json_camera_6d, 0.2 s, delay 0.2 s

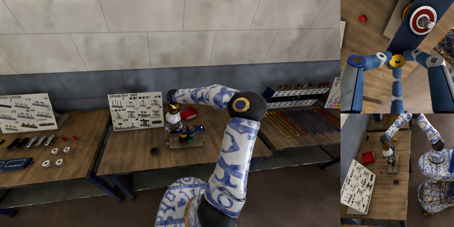R 18 98 746, 0 74 68, 11 67 -73, 22, tips 0 -18 144, 17 10 145, -17 9 144. Base. Camera 1620, 0 -73 -68
{"arm": {"position": [0.018, 0.098, 0.746], "rotation": [0.993, -0.080, 0.081, 0.114, 0.671, -0.733], "gripper": 0.022, "thumb": [0.000, -0.018, 0.144], "index": [0.017, 0.010, 0.145], "middle": [-0.017, 0.009, 0.144]}, "base": [0.000, 0.000, 0.000]}

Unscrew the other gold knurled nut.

{"arm": {"position": [0.018, 0.098, 0.745], "rotation": [0.975, -0.153, 0.159, 0.221, 0.661, -0.717], "gripper": 0.007, "thumb": [0.000, 0.006, 0.130], "index": [-0.015, -0.009, 0.120], "middle": [0.016, -0.007, 0.120]}, "base": [0.000, 0.000, 0.000]}
